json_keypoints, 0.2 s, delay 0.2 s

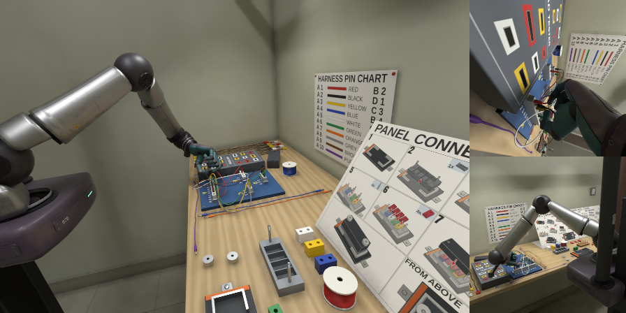R 487 269 64, 0 -79 -61, 100 0 0, 5, tips 17 33 106, 18 62 108, 6 43 71, -10 40 65, -22 39 57. Base. Camera 481 -495 405, 13 93 -35, 98 -18 -12
{"arm": {"points": [487.0, 364.9, 137.0, 474.7, 269.5, 64.2, 499.4, 269.5, 64.2], "thumb": [17.2, 32.8, 106.2], "index": [17.9, 61.5, 107.8], "middle": [6.0, 43.5, 70.6], "ring": [-9.9, 40.1, 65.2], "little": [-21.9, 39.3, 57.0]}, "base": [0.0, 0.0, 0.000]}

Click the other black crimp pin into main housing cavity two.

{"arm": {"points": [487.9, 363.2, 140.5, 477.9, 268.6, 66.6, 497.9, 268.6, 66.6], "thumb": [17.3, 37.8, 106.2], "index": [18.0, 56.8, 107.8], "middle": [6.2, 43.4, 73.6], "ring": [-9.9, 40.2, 65.0], "little": [-20.8, 39.3, 59.5]}}
